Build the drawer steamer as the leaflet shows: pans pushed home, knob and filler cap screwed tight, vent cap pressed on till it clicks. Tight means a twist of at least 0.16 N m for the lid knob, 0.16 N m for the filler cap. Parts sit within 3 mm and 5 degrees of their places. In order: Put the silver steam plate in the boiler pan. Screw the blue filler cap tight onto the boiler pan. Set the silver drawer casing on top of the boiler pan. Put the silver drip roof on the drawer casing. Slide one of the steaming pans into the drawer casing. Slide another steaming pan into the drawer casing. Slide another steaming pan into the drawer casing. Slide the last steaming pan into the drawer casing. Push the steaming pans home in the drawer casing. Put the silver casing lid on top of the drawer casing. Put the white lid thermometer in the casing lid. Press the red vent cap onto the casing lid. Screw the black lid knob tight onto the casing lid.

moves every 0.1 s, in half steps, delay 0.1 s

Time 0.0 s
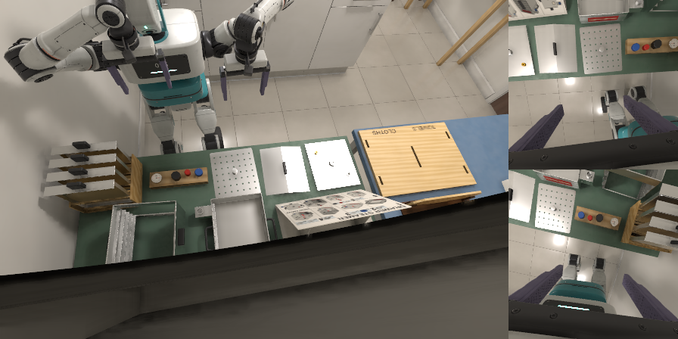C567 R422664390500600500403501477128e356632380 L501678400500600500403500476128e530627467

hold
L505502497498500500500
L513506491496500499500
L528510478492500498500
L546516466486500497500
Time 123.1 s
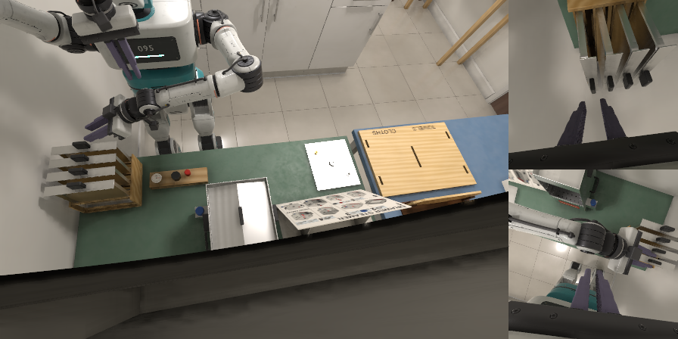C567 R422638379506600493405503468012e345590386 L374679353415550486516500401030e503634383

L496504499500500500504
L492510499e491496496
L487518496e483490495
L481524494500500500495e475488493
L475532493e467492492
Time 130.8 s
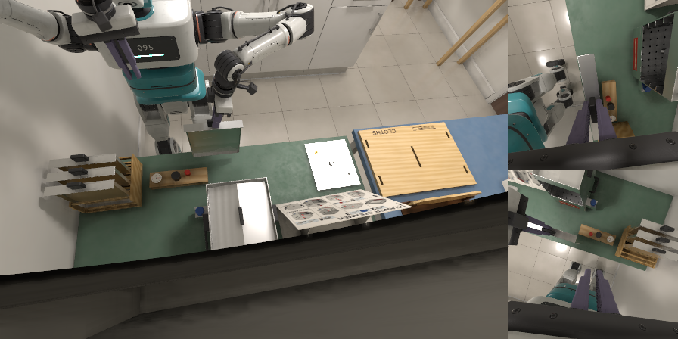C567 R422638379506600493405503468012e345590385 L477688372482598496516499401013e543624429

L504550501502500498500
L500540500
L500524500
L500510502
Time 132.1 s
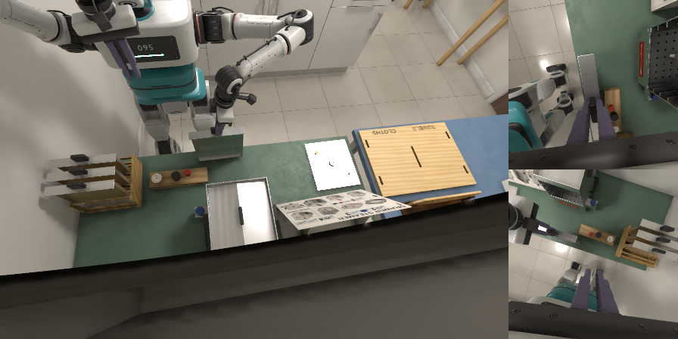C567 R422638379506600493405503468012e345590385 L478699372483599497516500401013e544628427

L500504500
L498502500
L498504500
L500498500
hold
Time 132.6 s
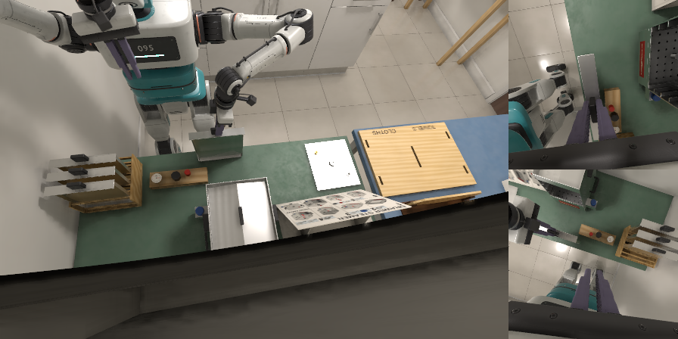C567 R422638379506600493405503468012e345590386 L478700372483599497516500401013e543627427

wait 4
L500500500500500500515
L500500500500500500507
hold
hold
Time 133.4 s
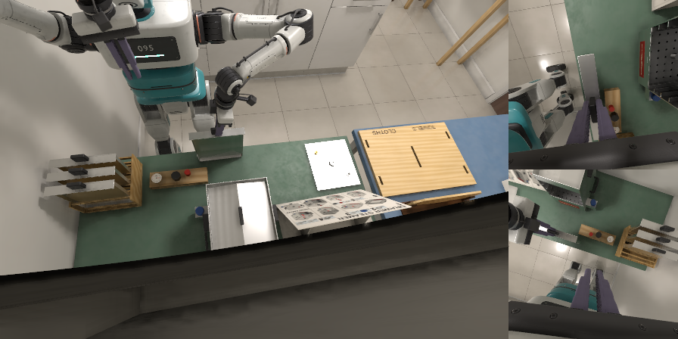C567 R422638379506600493405503468012e345590386 L478700372483599497516500401021e543627427

hold
hold
hold
L498500500499500506500
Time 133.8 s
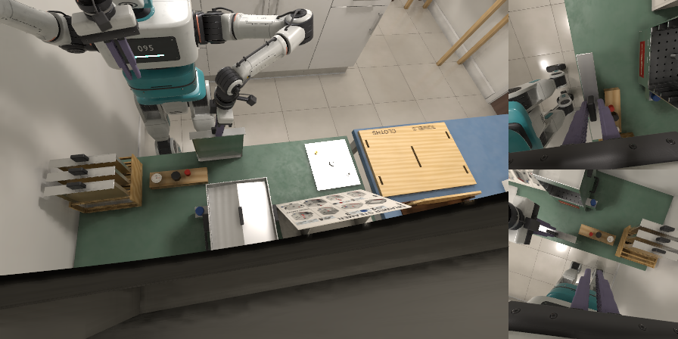C567 R422638379506600493405503468012e345590386 L478699372483599497516500401020e543627427

L498500500497500514500
L498498500496500520500
L498498498496500522500
L498498498495500526500
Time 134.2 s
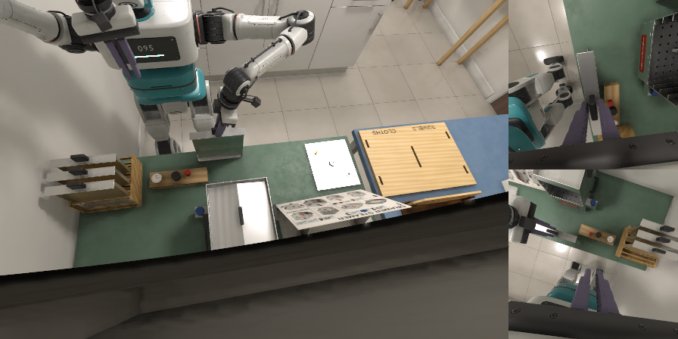C567 R422638379506600493405503468012e345590386 L477699372470595495516500401020e547632433

L498498500495500528500
L498498500495500528500
L498500500497500530500
L498500500496500532500
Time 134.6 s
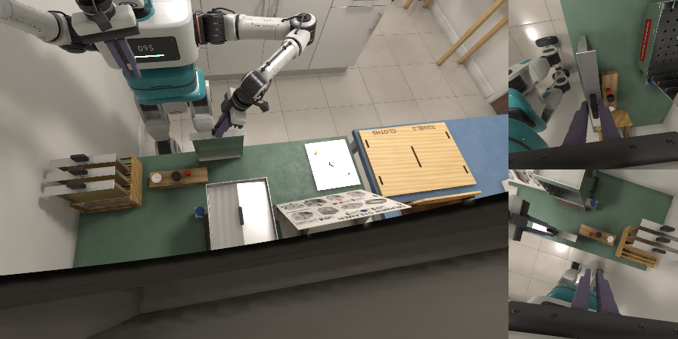C567 R422638379506600493405503468012e345590386 L477699372450586492516500401020e550641442

L498500500494500531500
L498500500495500530500
L498500500495500530500
L498500500495500528500
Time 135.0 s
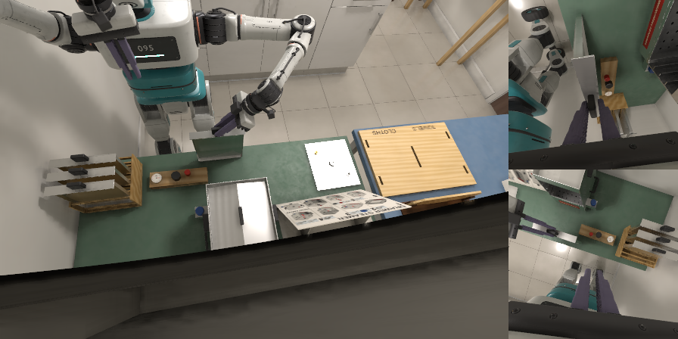C567 R422638379506600493405503468012e345590386 L477699372431572489516500401020e552647449

L498500500495500526500
L498500498495500526500
L500502500498500524500
L500502500498500520500
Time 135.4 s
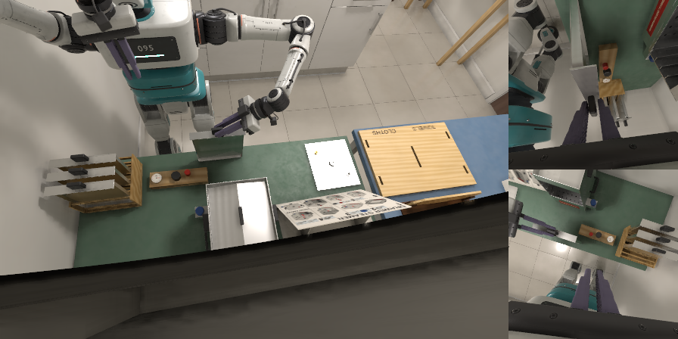C567 R422638379506600493405503468012e345590386 L476699372418556487516500401020e552650452

L498500502497500516500
hold
L500500500
hold
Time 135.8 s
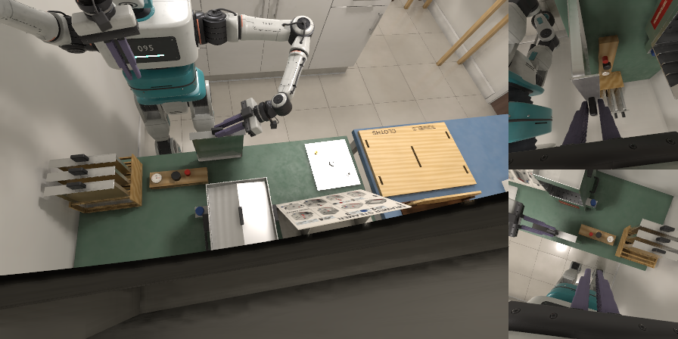C567 R422638379506600493405503468012e345590386 L476699372415550486516500401020e552651453

hold
hold
L500502500
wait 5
L500500502
hold
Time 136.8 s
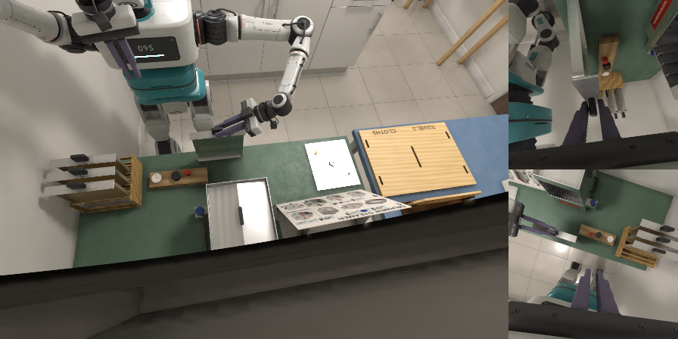C567 R422638379506600493405503468012e345590386 L476699372415550486516500401020e552651453

hold
hold
L500500500500500500479
hold
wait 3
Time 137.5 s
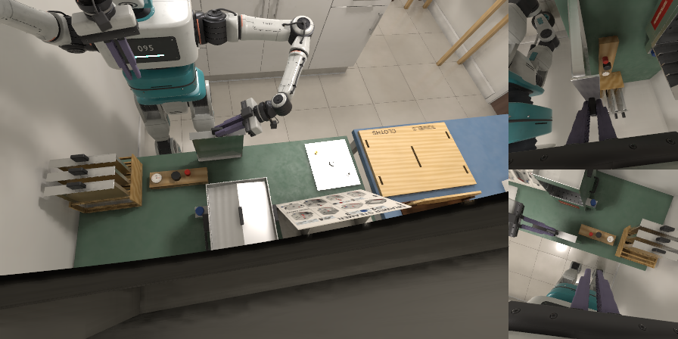C567 R422638379506600493405503468012e345590386 L476699372415550486516500401013e552651453

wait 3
L500492500
L500484500
L500474500
L502470500
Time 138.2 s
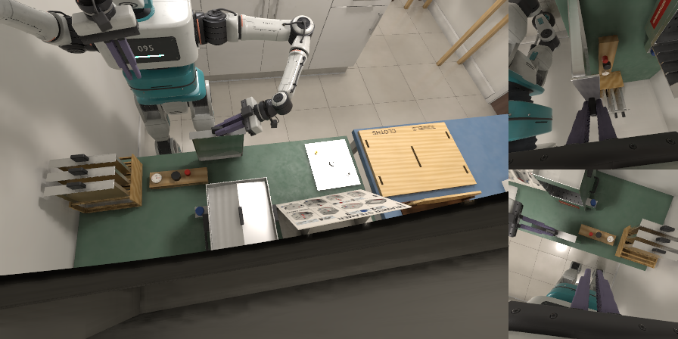C567 R422638379506600493405503468012e345590386 L476696372415551486516500401013e552651454

L502472500500500502500
L500480500
hold
L500496500
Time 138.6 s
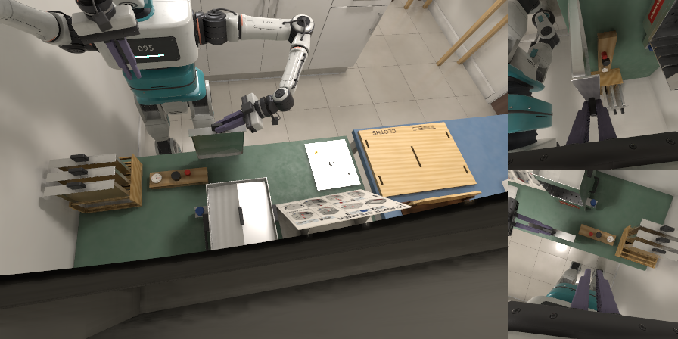C567 R422638379506600493405503468012e345590386 L476692372415550486516500401013e552650454

hold
L500498500
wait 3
Re500500500 Le500510500
hold
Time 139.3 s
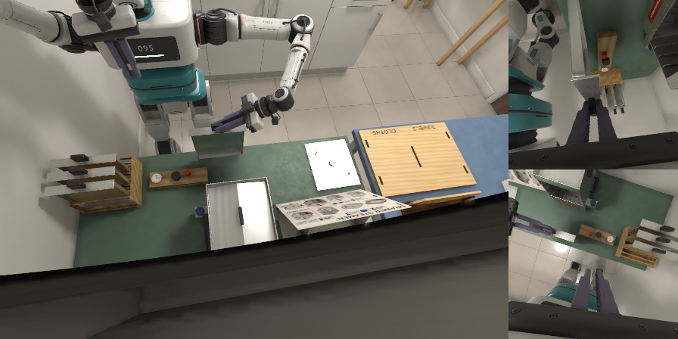C567 R422638379506600493405503468012e345590386 L476692372415550486516499401013e552651454

hold
Re500500500 Le500512502
hold
hold
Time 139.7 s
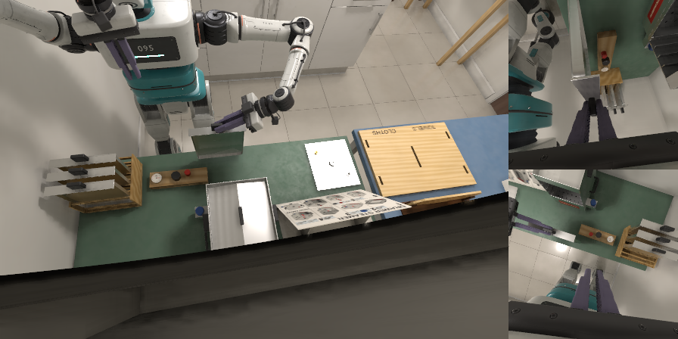C567 R422638379506600493405503468012e345590386 L476692372415551486516500401013e552653454

Re500500500 Le500512502
hold
Le498512502
hold
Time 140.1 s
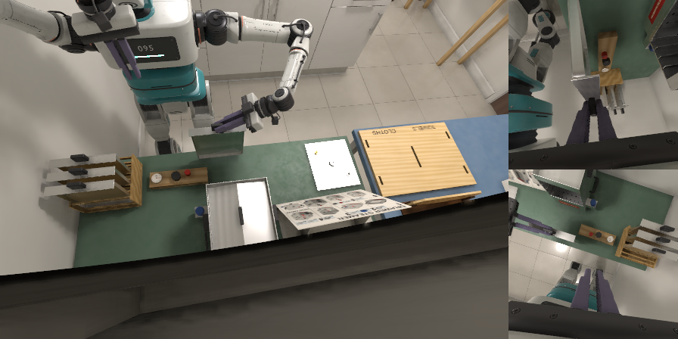C567 R422639379506600493405503468012e345591386 L476692372415550486516500401013e552655455

Re500500500 Le500514500
hold
Re500498500 Le498516502
hold
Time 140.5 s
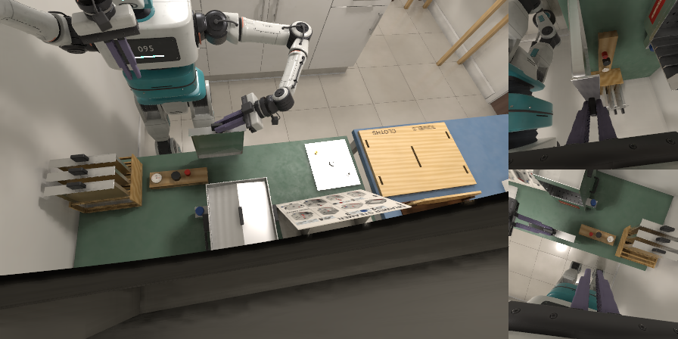C567 R422638379506600493405503468012e345591386 L476692372415550486516500401013e552658455

Le498518502
Le496526499
Le496528499
Le496530499
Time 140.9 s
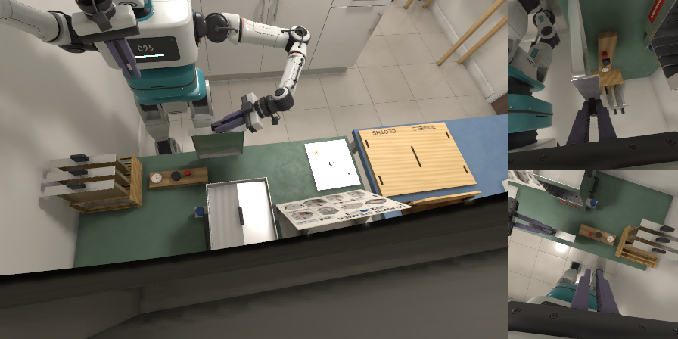C567 R422639379506600493405503468012e345590386 L476692372415551486516500401013e551663455

Le494538497
Le491544496
Le487550494
Le483558491
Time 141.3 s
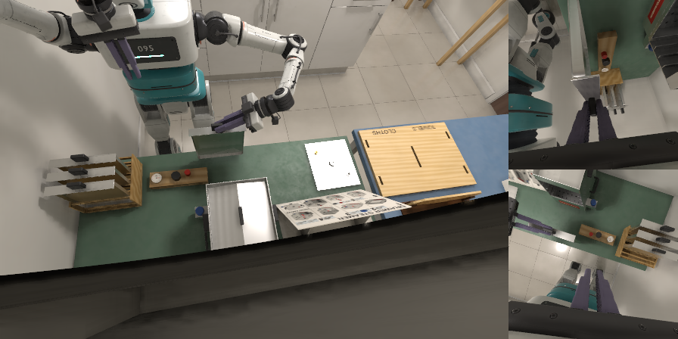C567 R422638379506600493405503468012e345590386 L476692372415551486516500401013e549672454

Le478566488
Le473570483
L498498500e467572478
Le467564478
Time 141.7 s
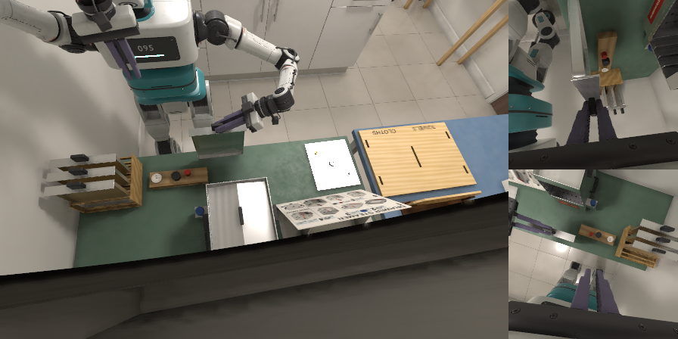C567 R422639379506600493405503468012e345590386 L477692372415551486516500401013e544687450

hold
L500498500500500502500
hold
hold
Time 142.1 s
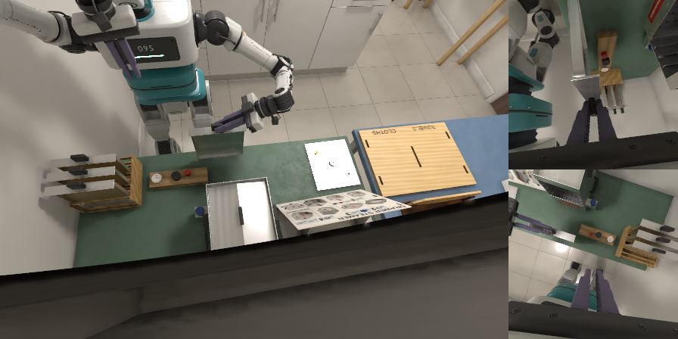C567 R422638379506600493405503468012e345590386 L476692372415550486516500401013e541692449

L500500500496500499500
L500500502492500499500
L503502505488500498500
L505504505482500499500
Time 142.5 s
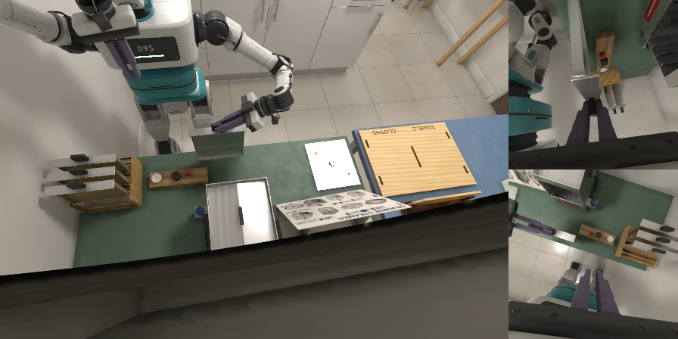C567 R422638379506600493405503468012e345590386 L477693372415551483516494402013e541692451

L505506507478500498500
L507506507476502496500
L507504507474502495500
L507504507474502497500
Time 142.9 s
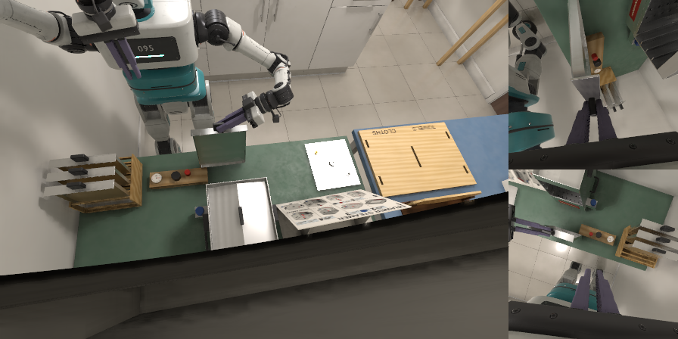C567 R422638379506600493405503468012e345590386 L478694374417549474515475404013e538696458

L507504507472500497500
L507504507472500495500e468534529
L506504509474500495500
L506502509474502497500
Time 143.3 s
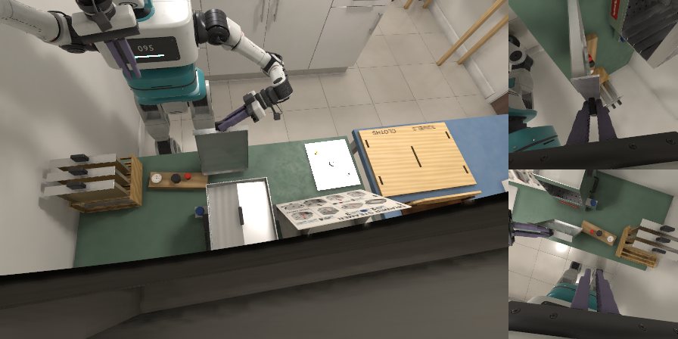C567 R422638379506600493405503468012e345590386 L480696376419544462514453413013e531703465

L506502509474502497500
L506504509474500495500
L504506509474500495500
L502508509472502497500
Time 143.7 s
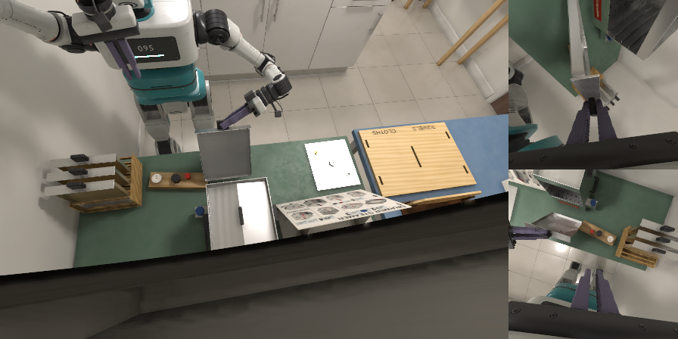C567 R422638379506600493405503468012e345590386 L481697378420540455513438423013e524709471

L504508509472502497500
L504510509474500495500
L504512509474500495500
L504512509472502495500
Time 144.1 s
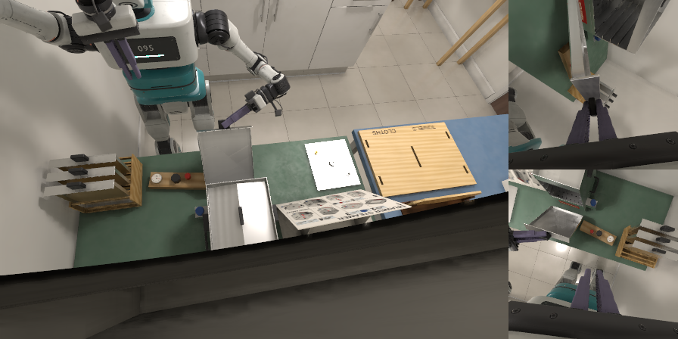C567 R422638379506600493405503468012e345590386 L482699380421532448510423437013e514715476

L504512511472500495500
L504510511472500497500
L504512511472502497500
L504512511472502495500
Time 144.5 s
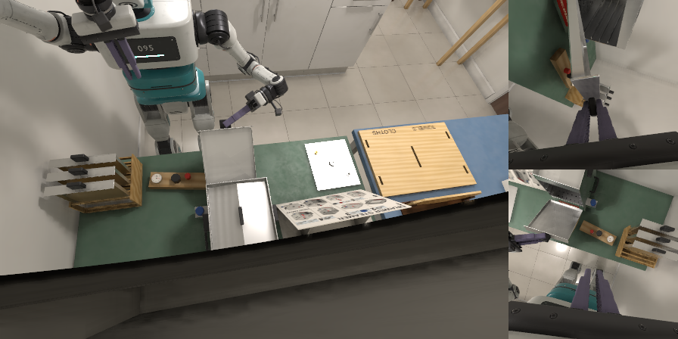C567 R422638379506600493405503468012e345590386 L483702382421523442508411455014e504718480

L504512511472500495500
L504510509472500495500
L504508509472500495500
L504508509472500495500
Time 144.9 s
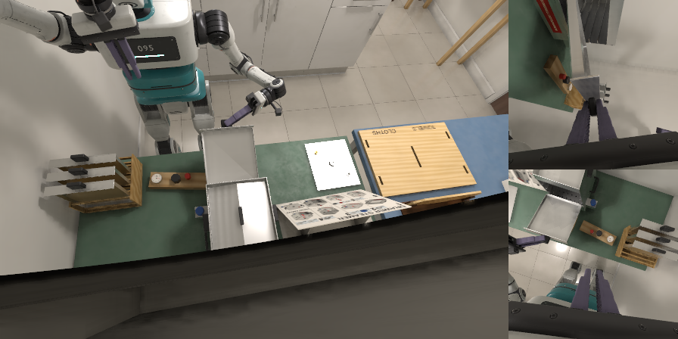C567 R422638379506600493405503468012e345590386 L485705384422513438504404474014e495721482

L504508509472500495500
L504510511472500495500
L502510511474500495500
L502508509476500498500
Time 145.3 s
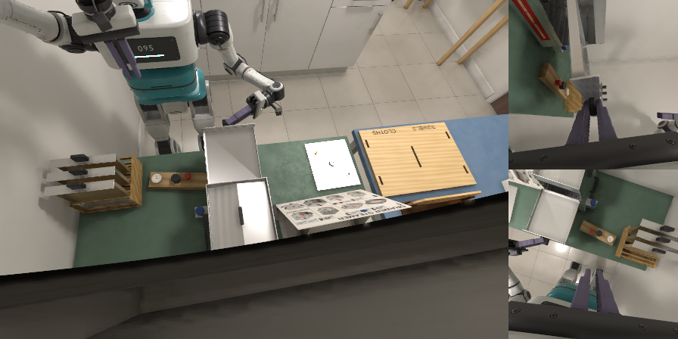C567 R422638379506600493405503468012e345590386 L486708386423503437501400493014e488723482

L501506506482502497500
L502502502488500498500
L500500502494500499500
hold
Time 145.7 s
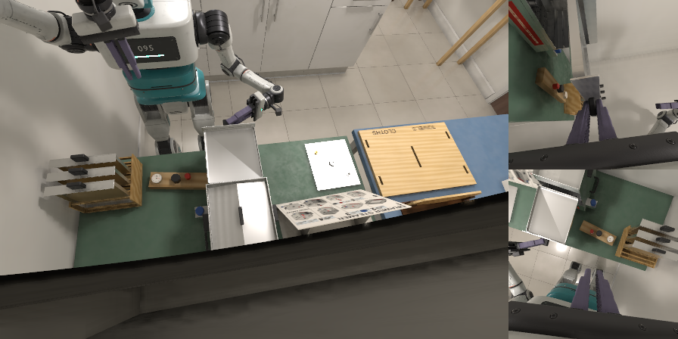C567 R422638379506600493405503468012e345590386 L486709387423499437500400501014e486723482

L500498500
hold
L500498500496500499500
hold
L500498498496500501500
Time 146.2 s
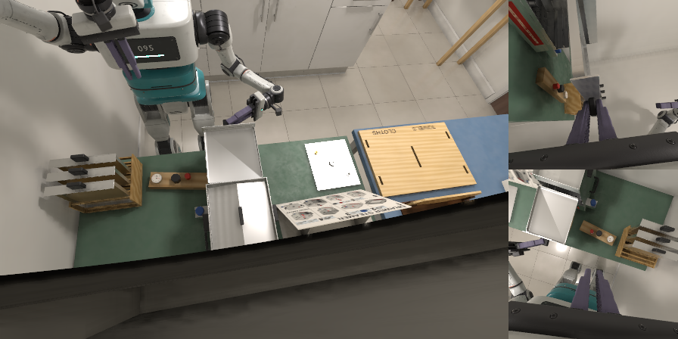C567 R422638379506600493405503468012e345590386 L486709387422500437500400501014e486723482

L501498492
L502498490
L502498490496500499500
L502498488
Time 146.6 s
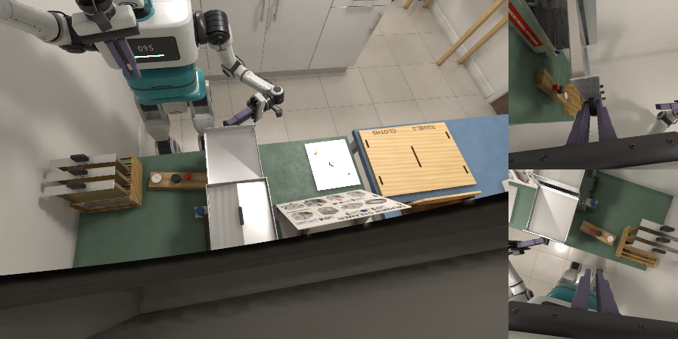C567 R422638379506600493405503468012e345590386 L486709386422499437500400502014e487724480

L502498488
L502500488e501506486
L502498488
L502498490
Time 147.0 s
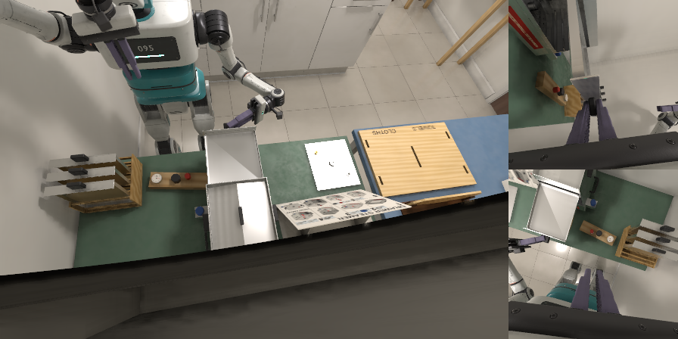C567 R422638379506600493405503468012e345590386 L487709382422499437500400502014e488725478

L502498490
L500498490
L500498490
L500498490
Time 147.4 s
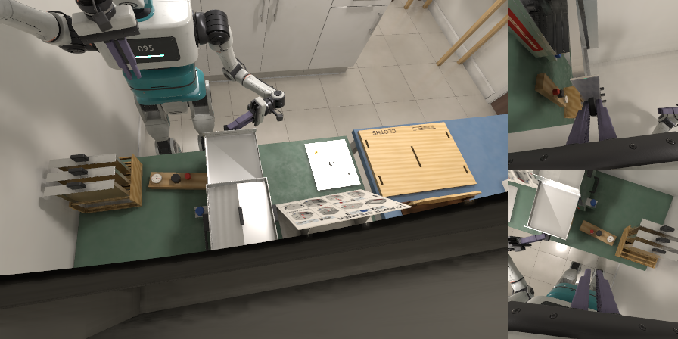C567 R422638379506600493405503468012e345590386 L487709380422499437500400502014e489725476

L502498490
L502498490
L502498490
hold
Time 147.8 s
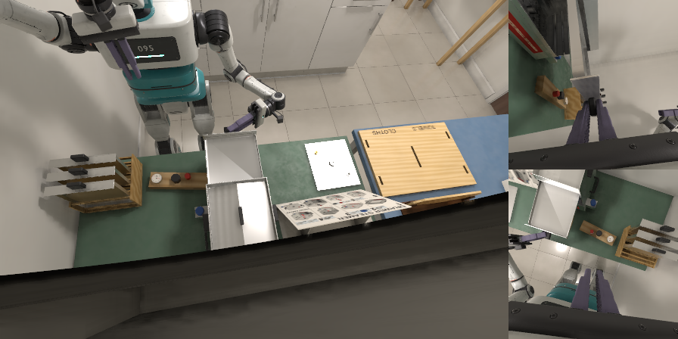C567 R422638379506600493405503468012e345590386 L487709378422499437500400502014e490725474

hold
hold
L501498496
L504498489
L504498478
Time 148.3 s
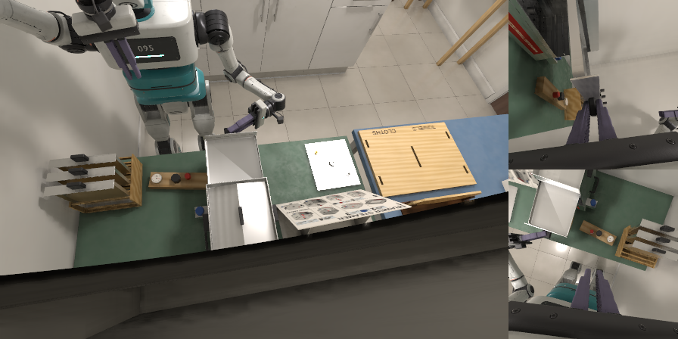C567 R422638379506600493405503468012e345590386 L488709377422499437500400502014e491725473

L506498469
L507500461
L507500452
L506500446
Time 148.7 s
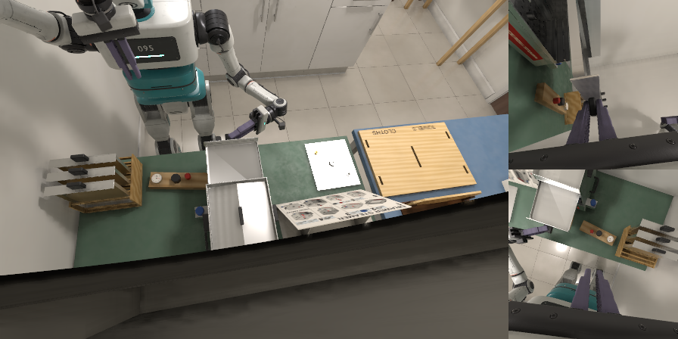C567 R422638379506600493405503468012e345590386 L489709368422499437500400502014e494726466

L509500441
L509498439
L509498439
L511496439
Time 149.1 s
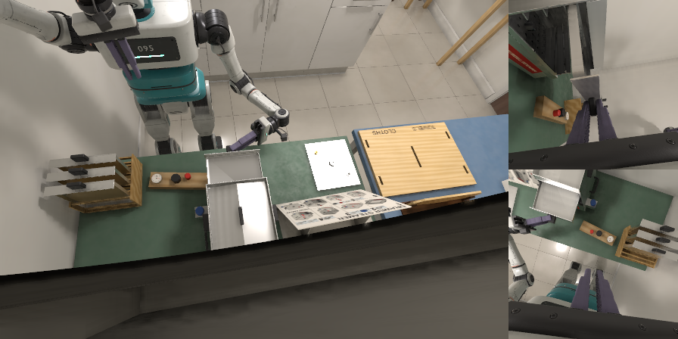C567 R422638379506600493405503468012e345590386 L491710355422499437500400502014e499726455

L511496441
L509498443
L509498443498500502500
L510498445
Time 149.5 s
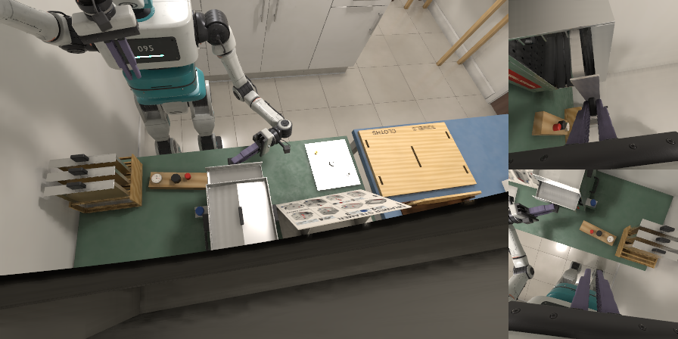C567 R422638379506600493405503468012e345590386 L493710341422498437501400502014e503724443

L511500449
L510498459
L506498469
L504498478
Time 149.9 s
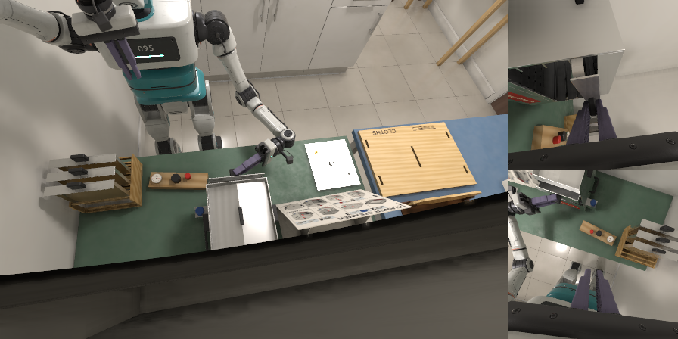C567 R422638379506600493405503468012e345590386 L495710332422498438501400502014e505721434

L502498488
hold
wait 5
L502496502
hold
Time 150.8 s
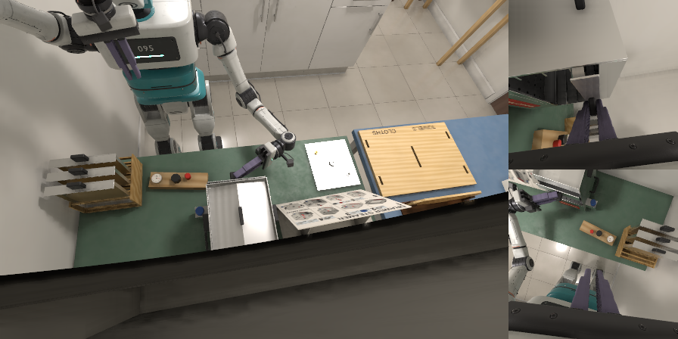C567 R422638379506600493405503468012e345590386 L495710330422498438501400502014e506720433

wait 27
L501498496
L501500494
L501502492
L499502492
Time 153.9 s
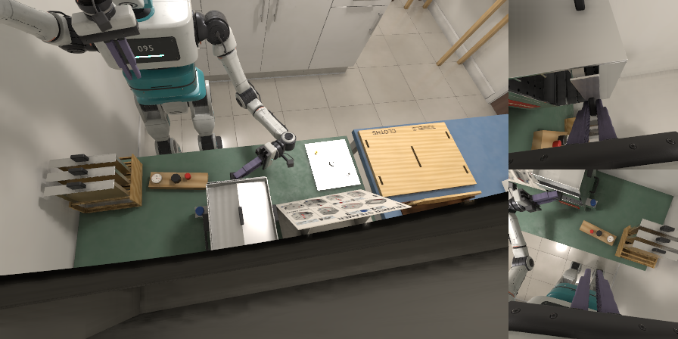C567 R422638379506600493405503468012e345590386 L495710329422498437501400502014e506720432

L499502492498500500500
L499504492498500500500
L499502492
L500500502
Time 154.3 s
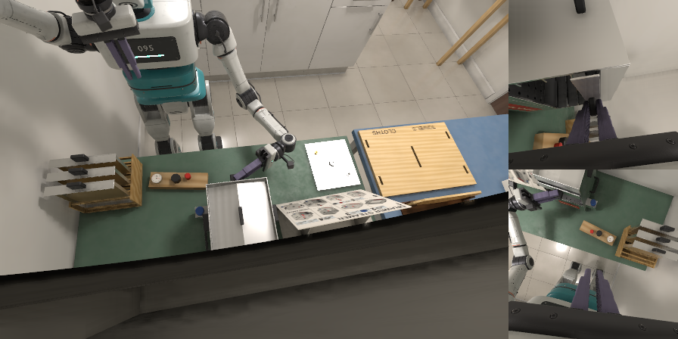C567 R422638379506600493405503468012e345590386 L496710327422498437500400503014e506720431

hold
hold
hold
hold
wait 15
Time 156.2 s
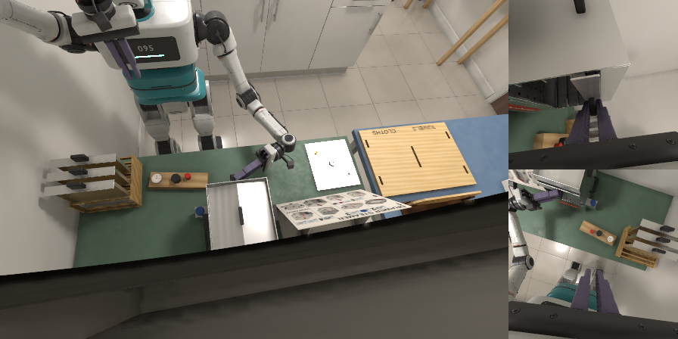C567 R422638379506600493405503468012e345590386 L496710328422498437500400503013e506720431

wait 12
L498502500
L498502498
L499500494
L499500492
L501500492
L501500492
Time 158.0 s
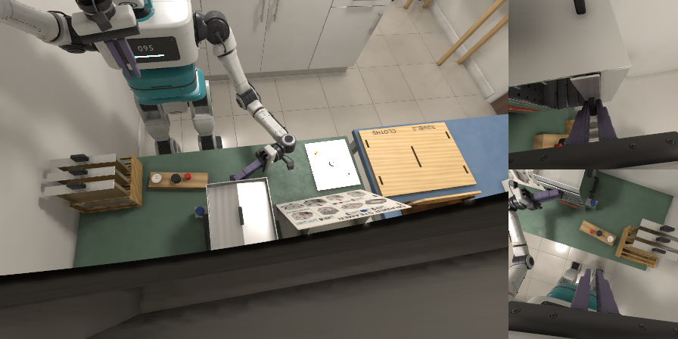C567 R422638379506600493405503468012e345590386 L495710327422499437500400502014e506719430

L501500492
L501500494
L500500500
hold
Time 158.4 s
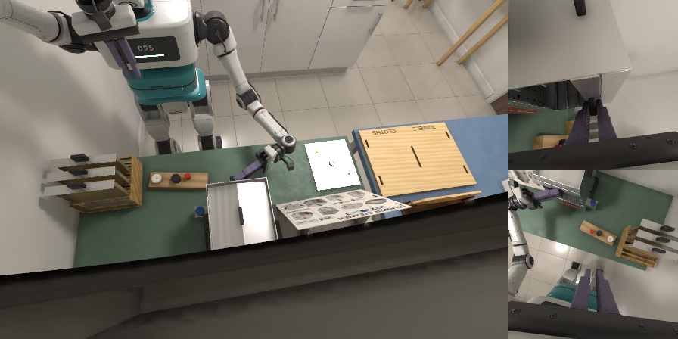C567 R422638379506600493405503468012e345590386 L496710326422499437500400502014e506719430

hold
hold
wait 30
L502500498502500500514
L502500498502500500507
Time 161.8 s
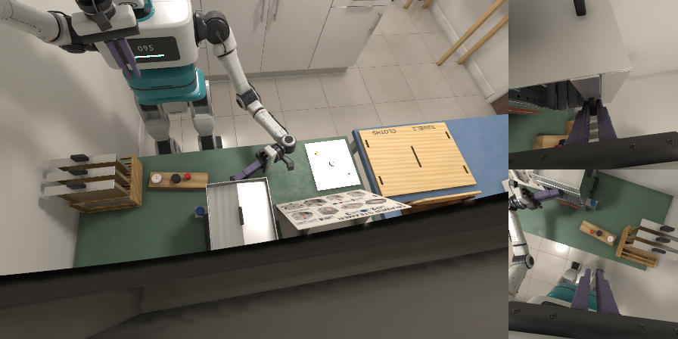C567 R422638379506600493405503468012e345590386 L496710326422499437500400501014e506719430

hold
hold
L500498498
hold
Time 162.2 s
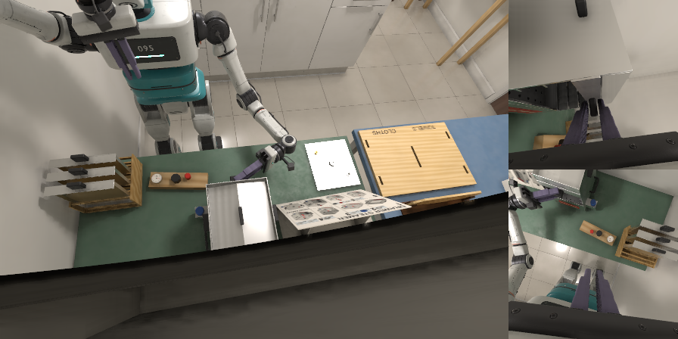C567 R422638379506600493405503468012e345590386 L496710326422499437500400501020e506719429

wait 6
L498502498
hold
hold
hold
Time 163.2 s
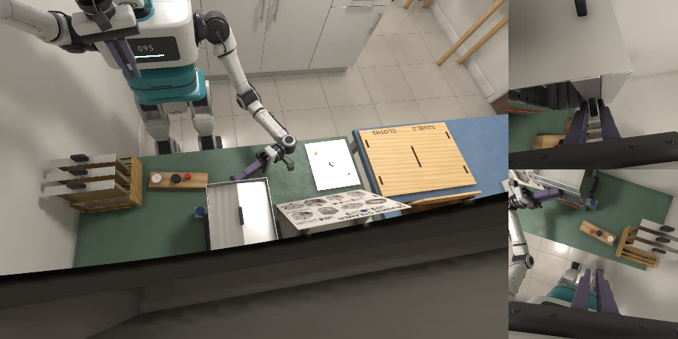C567 R422638379506600493405503468012e345590386 L496710326422499437500400501020e506719429

hold
L501502508
L502502523
L502502545
L499500561
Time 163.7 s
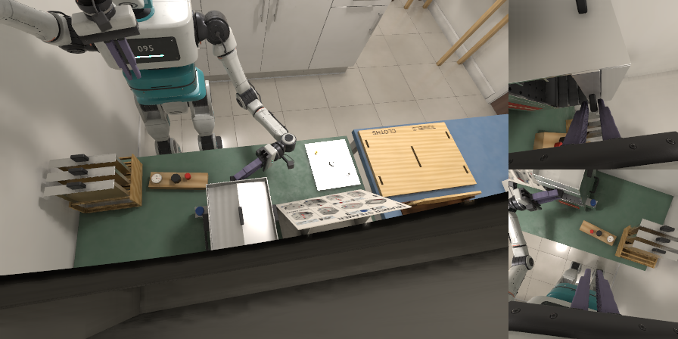C567 R422638379506600493405503468012e345590386 L496711331422499437500400501020e506721434

L482494556510502502500
L463488538520502504504
L445482520526500505500
L433478508530500505500
